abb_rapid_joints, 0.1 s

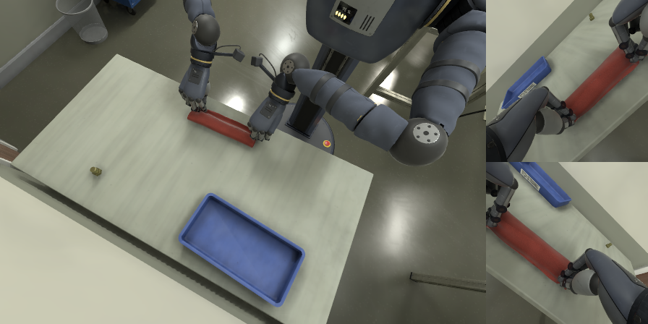R joints 29 74 -49 130 39 -56 49, 448 -273 895, 4 1 -100, 98 21 4, 0, tips 15 44 125, 25 48 125, 6 47 125, -10 40 63, -21 39 57. L joints 79 6 -103 111 -143 91 -74, 428 -81 895, 4 0 -100, -100 7 -4, 0, tips 15 -43 125, 24 -48 125, 7 -47 126, -10 -40 65, -21 -39 59. Torso joints 706. Camera 756 48 1536, -33 -16 -93, -54 84 5
T_ROB_R: MoveAbsJ [29.5,74.2,-49.3,129.6,38.6,-55.8,49.2], vmax, fine, tool0;
T_ROB_R: g_MoveTo 0.0;
T_ROB_R: Set_thumb [15.2,44.0,125.1];
T_ROB_R: Set_index [24.9,47.7,124.8];
T_ROB_R: Set_middle [5.7,47.4,125.3];
T_ROB_R: Set_ring [-9.8,40.0,63.2];
T_ROB_R: Set_little [-20.9,39.1,56.8];
T_ROB_L: MoveAbsJ [79.2,5.8,-103.0,111.3,-143.2,91.5,-73.7], vmax, fine, tool0;
T_ROB_L: g_MoveTo 0.0;
T_ROB_L: Set_thumb [15.4,-42.7,124.9];
T_ROB_L: Set_index [24.1,-47.9,125.0];
T_ROB_L: Set_middle [6.6,-47.0,125.7];
T_ROB_L: Set_ring [-9.7,-40.2,64.7];
T_ROB_L: Set_little [-21.4,-39.2,58.6];
Set_torso [705.7];

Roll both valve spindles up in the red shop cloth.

T_ROB_R: MoveAbsJ [29.7,74.3,-49.2,129.8,39.1,-56.1,49.1], vmax, fine, tool0;
T_ROB_R: Set_thumb [15.8,58.7,119.6];
T_ROB_R: Set_index [22.1,41.5,122.2];
T_ROB_R: Set_middle [5.2,41.1,121.7];
T_ROB_R: Set_ring [-9.8,40.0,60.2];
T_ROB_R: Set_little [-20.3,40.1,54.7];
T_ROB_L: MoveAbsJ [79.4,5.9,-102.9,111.3,-143.0,91.5,-73.8], vmax, fine, tool0;
T_ROB_L: Set_thumb [16.6,-55.6,119.7];
T_ROB_L: Set_index [22.3,-42.5,122.2];
T_ROB_L: Set_middle [5.7,-40.4,122.2];
T_ROB_L: Set_ring [-9.8,-40.2,61.7];
T_ROB_L: Set_little [-20.4,-39.2,56.4];
